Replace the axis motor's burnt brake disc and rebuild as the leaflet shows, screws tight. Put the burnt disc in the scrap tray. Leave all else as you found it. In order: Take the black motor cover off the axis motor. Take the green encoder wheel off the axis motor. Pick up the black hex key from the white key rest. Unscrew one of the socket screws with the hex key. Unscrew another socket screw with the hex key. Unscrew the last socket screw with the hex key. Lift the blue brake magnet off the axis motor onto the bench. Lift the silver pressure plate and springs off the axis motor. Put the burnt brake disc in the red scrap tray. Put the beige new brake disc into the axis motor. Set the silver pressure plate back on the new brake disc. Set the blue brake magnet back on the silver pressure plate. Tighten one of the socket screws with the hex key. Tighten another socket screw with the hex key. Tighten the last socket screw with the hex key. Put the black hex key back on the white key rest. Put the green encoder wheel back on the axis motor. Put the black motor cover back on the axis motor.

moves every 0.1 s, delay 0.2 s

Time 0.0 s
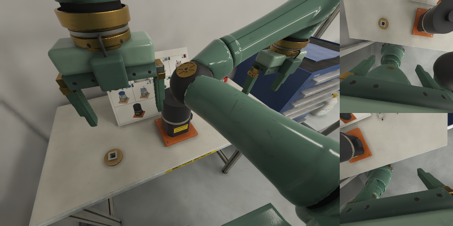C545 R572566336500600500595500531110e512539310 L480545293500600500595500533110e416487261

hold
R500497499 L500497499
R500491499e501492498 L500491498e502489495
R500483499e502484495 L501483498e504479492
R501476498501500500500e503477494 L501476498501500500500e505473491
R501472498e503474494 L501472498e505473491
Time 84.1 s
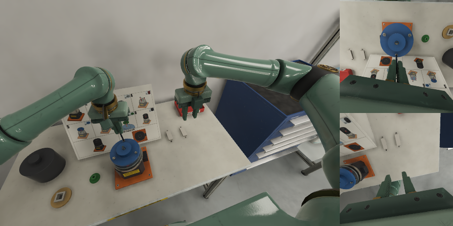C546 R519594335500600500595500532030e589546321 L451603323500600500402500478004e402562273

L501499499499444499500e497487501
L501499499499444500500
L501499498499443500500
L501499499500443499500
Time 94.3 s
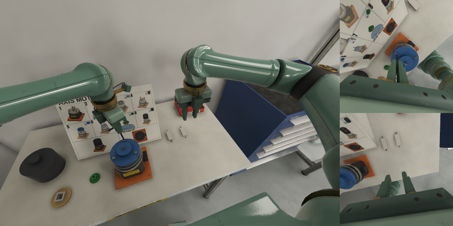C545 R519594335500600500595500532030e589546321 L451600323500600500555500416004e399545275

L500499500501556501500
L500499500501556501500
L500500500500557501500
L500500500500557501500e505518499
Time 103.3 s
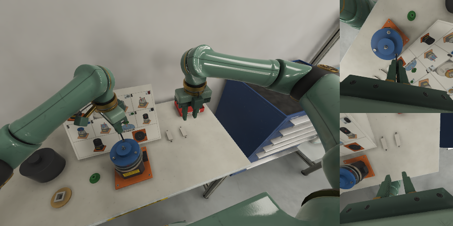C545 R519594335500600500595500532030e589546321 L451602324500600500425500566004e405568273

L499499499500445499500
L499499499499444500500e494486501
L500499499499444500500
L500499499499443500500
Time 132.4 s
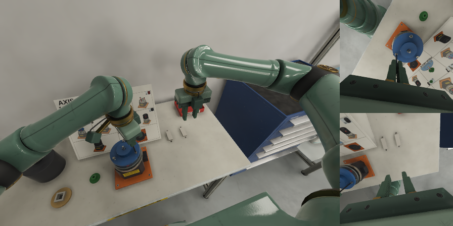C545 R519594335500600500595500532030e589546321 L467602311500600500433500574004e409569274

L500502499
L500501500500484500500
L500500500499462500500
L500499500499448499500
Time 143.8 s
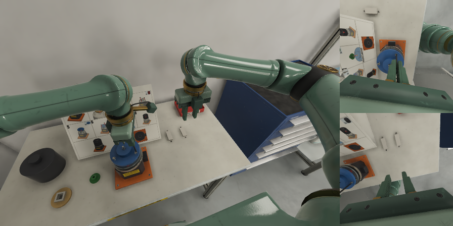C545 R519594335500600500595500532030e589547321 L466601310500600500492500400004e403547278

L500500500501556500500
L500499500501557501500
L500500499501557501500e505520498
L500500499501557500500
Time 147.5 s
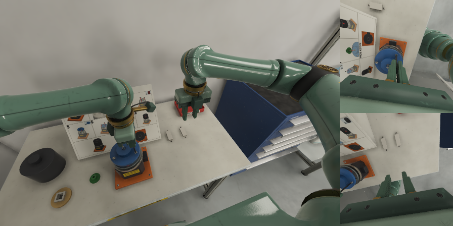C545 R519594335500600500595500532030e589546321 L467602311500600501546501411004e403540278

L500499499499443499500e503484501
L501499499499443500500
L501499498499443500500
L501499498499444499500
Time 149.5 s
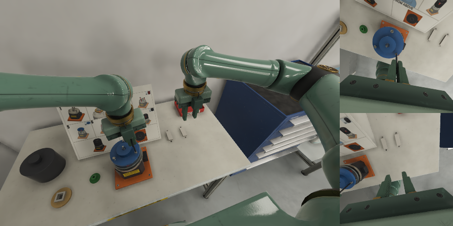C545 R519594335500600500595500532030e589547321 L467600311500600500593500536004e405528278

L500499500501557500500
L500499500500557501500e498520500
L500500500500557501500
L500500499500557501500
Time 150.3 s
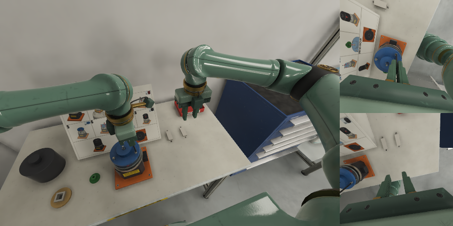C545 R519594335500600500595500532030e589546321 L466600310500600500519500402004e402544278

L500500500500556501500
L500500500501557500500
L500500500501557500500
L500500499501556500500e504519498
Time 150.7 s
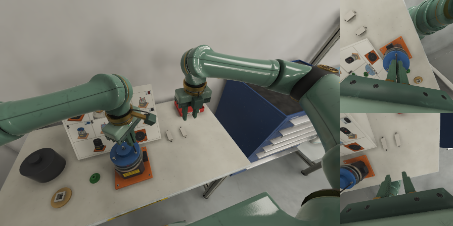C545 R519594335500600500595500532030e589546321 L466600310500600499441499419004e403552277

L500500499501556501500
L500500500501556501500
L500499500500557500500e507519497
L500500499500557500500
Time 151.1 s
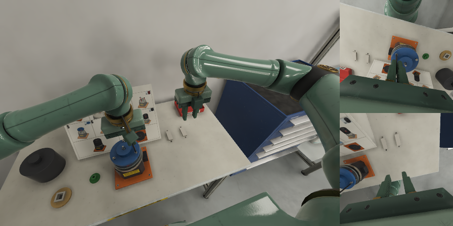C545 R519594335500600500595500532030e589546321 L466600310500600500403500477004e404558276

L500500499501556500500
L500500500501548501500e503508499
L500500500500528501500
hold
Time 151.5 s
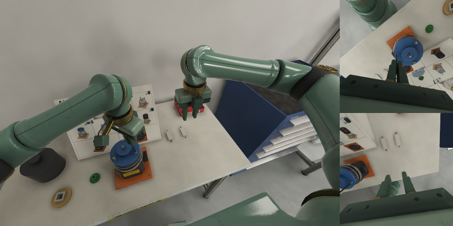C545 R519594335500600500595500532030e589547321 L466601310500600500422500563004e407566275

hold
L500499500
L501499500
hold
hold
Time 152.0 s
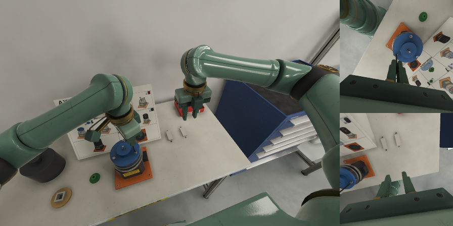C545 R519594335500600500595500532030e589546321 L466600311500600500433500574004e408566275

hold
L500500500
L500501500
L500502500
L500503500
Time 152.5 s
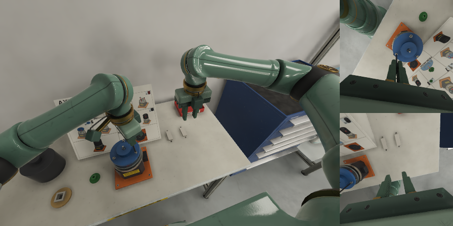C545 R519594335500600500595500532030e589546321 L467601311500600500433500574004e408566275

L500503500
L501502499
L501501499501488499500
L500501499501466499500
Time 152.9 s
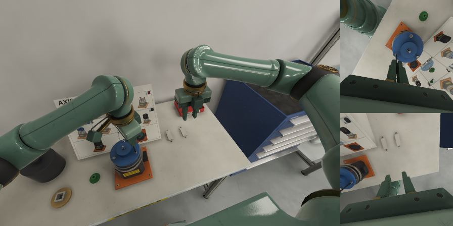C545 R519594335500600500595500532030e589546321 L467602311500600499433500574004e408567275

L499500500500449499500
L499500500499444499500e493484502
L500500499499444500500
L500500498499444500500
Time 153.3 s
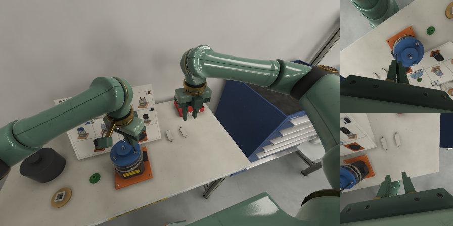C545 R519594335500600500595500532030e589546321 L466602311500600500402500521004e405562276

L500501498499443499500
L500501498499443499500e496484502
L501501498499443499500
L502501498499443499500
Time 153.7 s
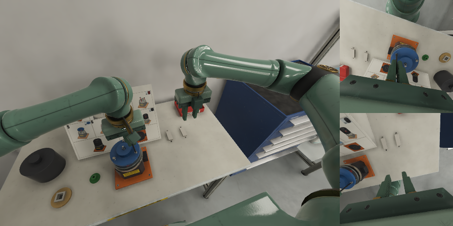C545 R519594335500600500595500532030e589546321 L466602311500600501417500444004e403554277

L502501498499443499500
L502501498499444499500e499486501
L502501499499444499500
L501501499499443499500
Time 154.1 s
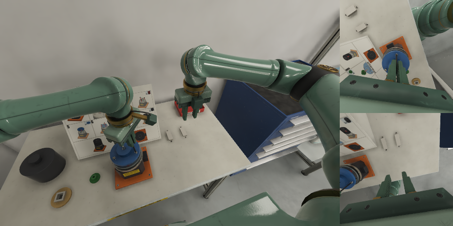C545 R519594335500600500595500532030e589546321 L466602311499600501485501401004e403546278

L501501499499443499500
L501501499500443499500
L501501499500444499500e501486501
L501501499499443499500
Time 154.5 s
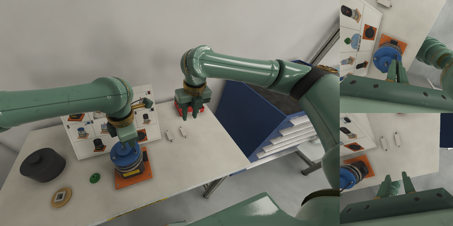C545 R519594335500600500595500532030e589547321 L466602311500600500562501422004e403538278

L501501499499444499500
L501501499499444499500
L501501499499443499500
L501502499499443499500
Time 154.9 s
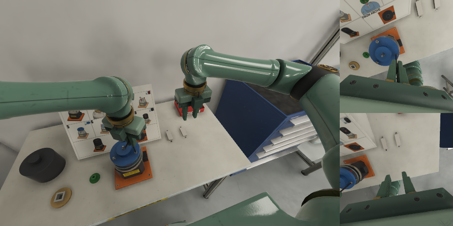C545 R519594335500600500595500532030e589546321 L466601311500600501600500492004e404531278

L501502498499444499500e504487500
L501502498499444500500
L501502498499443499500
L500502499499443499500
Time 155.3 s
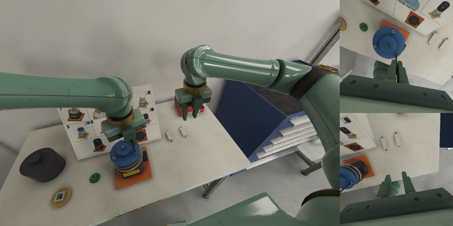C545 R519594335500600500595500532030e589547321 L466602311500600501574500567004e406524279

L500501499499456500500
L500498499499477500500
L500496498500494500500
L500495499500516500500
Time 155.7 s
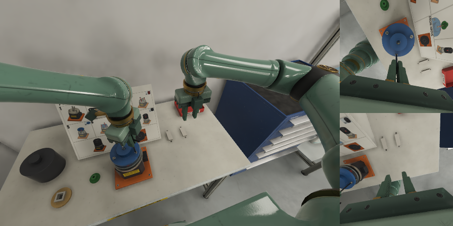C545 R519594335500600500595500532030e589547321 L466601311500600500522500598004e409518278

L500496499500539501500
L500498500500553501500
L500500500501557500500
L500500500500556500500
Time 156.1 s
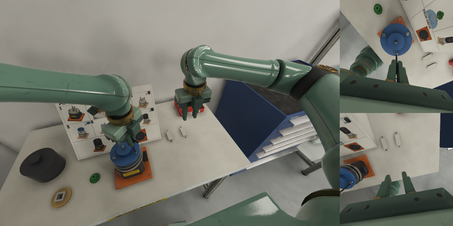C545 R519594335500600500595500532030e589546321 L466600310500600500563500578004e407521278

L500500499500556500500
L500499499500557500500e494521500
L500500500501557500500
L500500500501556501500
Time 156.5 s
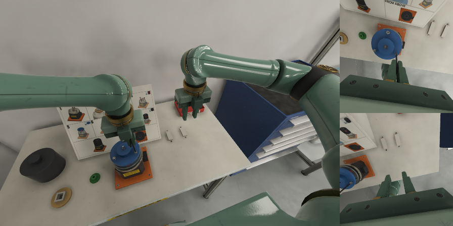C545 R519594335500600500595500532030e589546321 L466600310500600500598500518004e405527278

L500500500501556501500
L501500499500557501500e498521500
L500500499500557500500
L500500500500557500500
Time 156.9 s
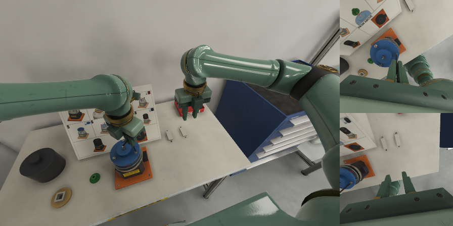C545 R519594335500600500595500532030e589546321 L466600311500600500581500441004e403535278

L500499500501557500500
L500499499501557501500
L500499499501557501500
L500500500501557501500e502521498
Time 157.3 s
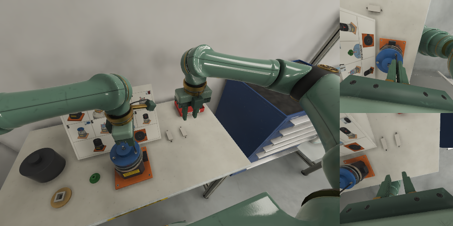C545 R519594335500600500595500532030e589546321 L466600310500600500501500400004e402544278

L500500500500557500500
L500500500500557500500
L500500500501557500500
L500500500501557501500e504520498
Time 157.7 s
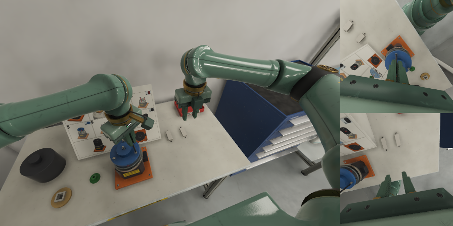C545 R519594335500600500595500532030e589547321 L466600310500600499435500424004e403551277

L500500499501556501500
L500500499501556500500
L500500500501557500500
L500500500500557501500e508520497
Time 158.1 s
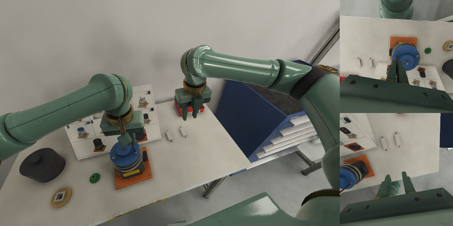C545 R519594335500600500595500532030e589546321 L466600310500600500400500506004e405560276

L500500500500555501500
L501500499500540500500
L500499500501519500500e500502499
hold
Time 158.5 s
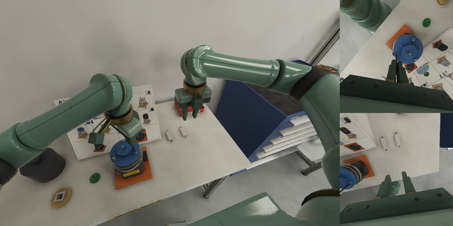C545 R519594335500600500595500532030e589546321 L466600310500600500430500571004e408567275

hold
hold
L500501500
L500502501
L500503501
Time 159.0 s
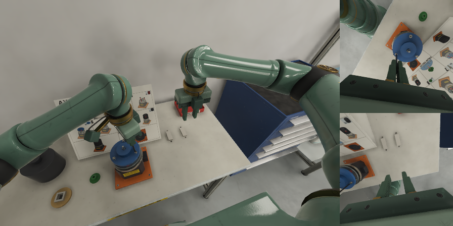C545 R519594335500600500595500532030e589547321 L466600311500600500433500574004e408567275

L500503500
L500503499
L500502499500499500500
L500501500500484500500
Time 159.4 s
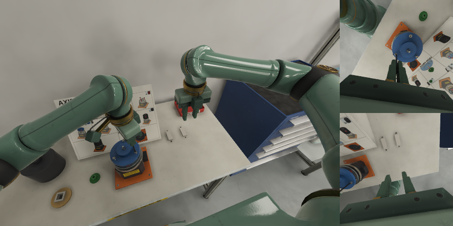C545 R519594335500600500595500532030e589547321 L466602311500600500433500574004e408568275

L500501500499463500500
L499502500499450499500
L499502499500446499500e493486502
L499502499500445500500
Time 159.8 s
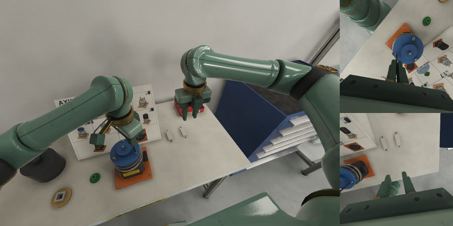C545 R519594335500600500595500532030e589547321 L466602311500600500412500547004e406563275

L500502499499444500500
L500502499499444500500e496484502
L499501499499445500500
L500501499500445499500
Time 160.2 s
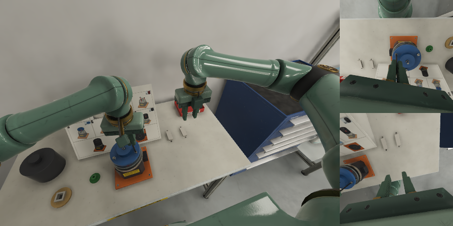C545 R519594335500600500595500532030e589546321 L466602311500600500404500471004e404556276

L500501499500445499500
L501501499499444500500e499485502
L501501499499445500500
L501501499499444500500
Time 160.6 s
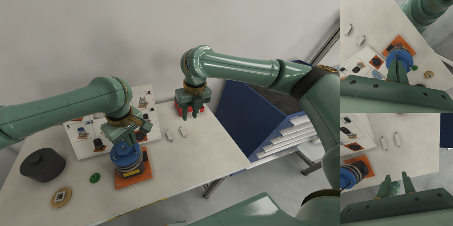C545 R519594335500600500595500532030e589546321 L466602311500600501453501412004e402549277

L501501499500445499500
L501501500500445499500
L501501500500445499500
L501501500500445499500e501487501
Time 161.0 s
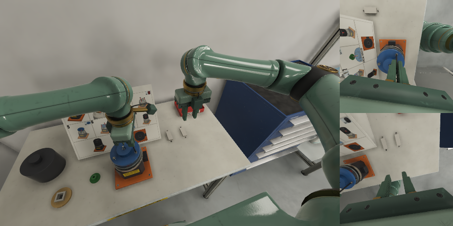C545 R519594335500600500595500532030e589547321 L466602311500600500530500405004e402542278

L501501500500445499500
L500501500500446499500
L500501500500446500500
L500501500500445500500
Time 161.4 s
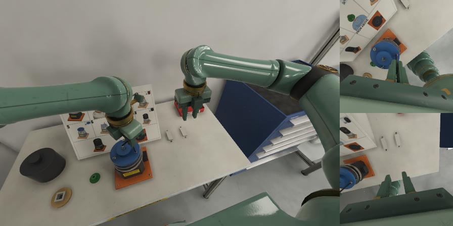C545 R519594335500600500595500532030e589546321 L466601311500600500589500455004e403535278

L500502500500444500500
L500502500500445500500
L500502500500446500500e504486500
L499500500500460500500
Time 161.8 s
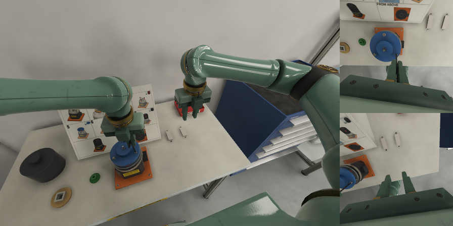C545 R519594335500600501595500532030e589546321 L466601311500600500598500522004e404529279

L499498500500482500500
L499495500500498500500
L500495499500519500500
L501497499500539500500
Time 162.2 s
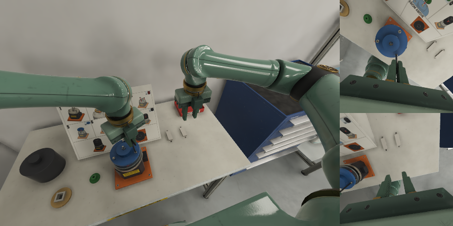C545 R519594335500600500595500532030e589546321 L466601311500600500572500570004e406524278

L500500499500550500500
L500500500500552501500
L500499500501552501500
L500499500501550500500
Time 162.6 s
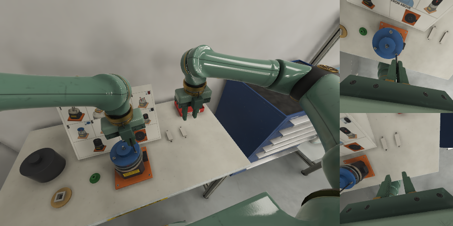C545 R519594335500600500595500532030e589546321 L466600311500600500598500522004e404529278

L500500499500534500500
hold
hold
L500499500500500500500
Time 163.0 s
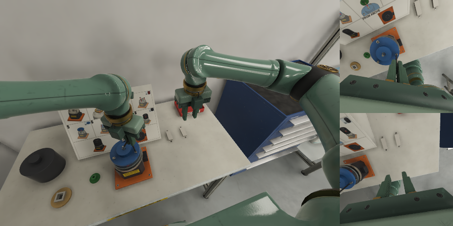C545 R519594335500600500595500532030e589546321 L466600311500600500594500467004e403534278

hold
L500500500
hold
L500502499
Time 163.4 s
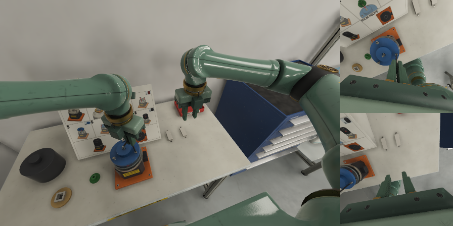C545 R519594335500600500595500532030e589546321 L466600311500600500594500465004e403534278

L500503499
L500504499
L500503499500498500500
L500502499500481500500e500499500
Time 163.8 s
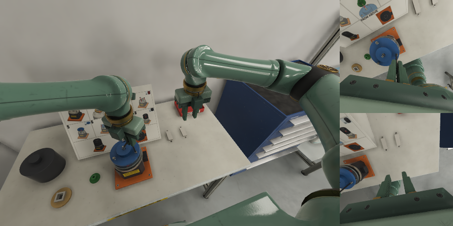C545 R519594335500600500595500532030e589546321 L466601311500600500594500465004e403534278

L500502499500461500500
L500502499500449500500
L500502500500446500500
L500502500499447500500
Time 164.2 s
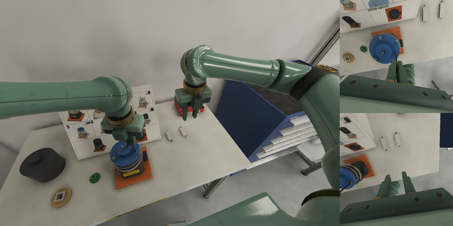C545 R519594335500600500595500532030e589546321 L466601311500600500600500510004e404531278

L500502500499446500500
L500502500500446500500
L500502499500447500500e506486500
L499502499500449500500
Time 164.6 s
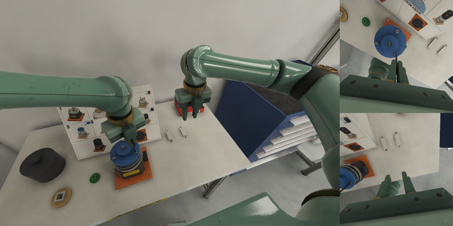C545 R519594335500600500595500532030e589546321 L466601311500600500565500576004e406523279

L500502499499454500500e511477499
L500503499499464500500e521464498
L499503499500480500500
hold
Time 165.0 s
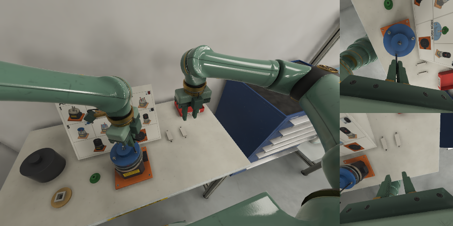C545 R519594335500600500595500532030e589547321 L467601311501600500507500600004e412513278

L499500500500500500500
L499501500
hold
hold
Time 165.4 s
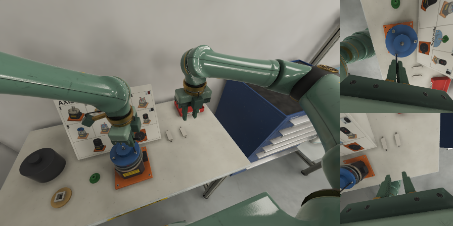C545 R519594335500600500595500532030e589546321 L466601311501600500502500600004e413511278

hold
hold
L499499499
L499496499500503501500
L500491499500521501500
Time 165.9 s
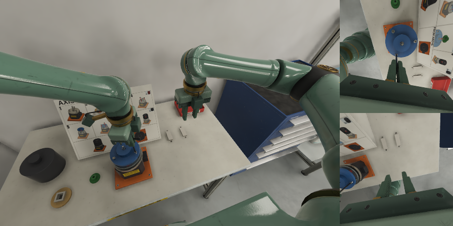C545 R519594335500600500595500532030e589546321 L466601311501600500502500600004e412511278

L501488499500541501500
L500492499500551500500
L499497500500552500500
L500499500500553500500
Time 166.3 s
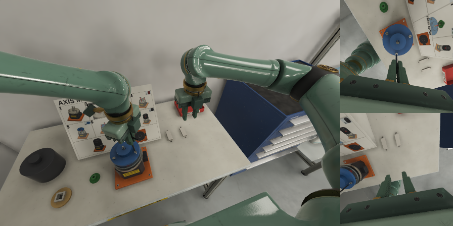C545 R519594335500600500595500532030e589546321 L466598311500600500540500592004e411512277

L500499500500553500500
L500500499500553500500
L500500499501553500500
L500500499501553500500
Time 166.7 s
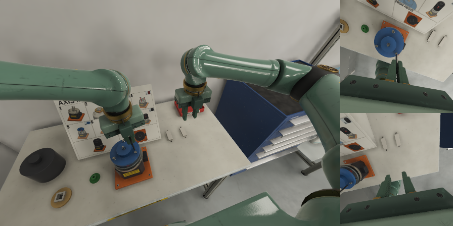C545 R519594335500600500595500532030e589546321 L466597311500600500595500530004e406521278

L500500500500550501500
L500500500500532501500
hold
hold
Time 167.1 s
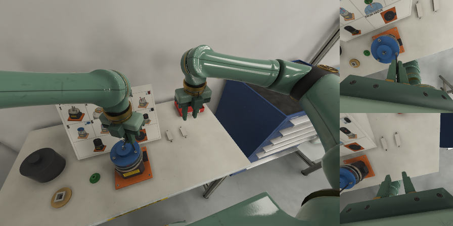C545 R519594335500600500595500532030e589546321 L466598311500600500594500466004e404527278

hold
L500499509
L499500517
L500504514
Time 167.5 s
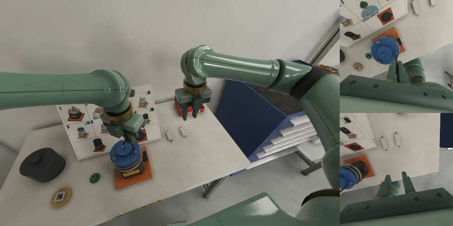C545 R519594335500600500595500532030e589546321 L466597312500600500594500465004e404528278

L500508505
L500506500
L500502499
hold
